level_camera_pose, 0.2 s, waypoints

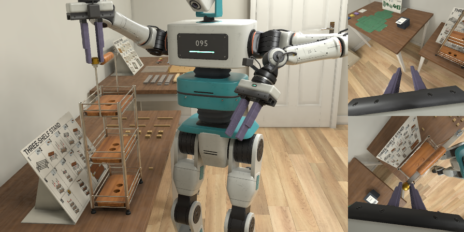R -248 188 1175, 0 100 -2, 87 1 48, 26. L 162 408 1066, -52 77 -38, -60 0 80, 32. Base. Camera 729, -1 31 95, 100 4 0
R438547544500600498587501548026 L541602517448577462440500580032 B500500500

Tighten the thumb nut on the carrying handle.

R438547544500600499597500525021 L541602517447576462441500581032
